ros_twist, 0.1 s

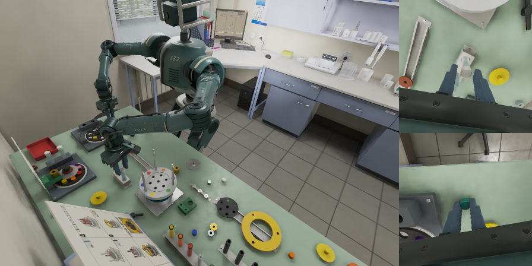R 402 -215 21, 0 1 -100, -94 -34 0, 16. L 515 269 93, 1 1 -100, 91 42 1, 29. Base. Camera 630 855 739, -51 -58 -63, -78 62 7

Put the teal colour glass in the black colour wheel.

right_twist: {linear: {x: 0.000, y: 0.000, z: 0.050}, angular: {x: 0.00, y: 0.00, z: 0.00}}
right_gripper: {position: 0.010}
left_twist: {linear: {x: 0.000, y: 0.000, z: 0.052}, angular: {x: 0.00, y: 0.00, z: 0.00}}
left_gripper: {position: 0.029}
cmd_vel: {linear: {x: 0.000, y: 0.000}, angular: {z: 0.00}}
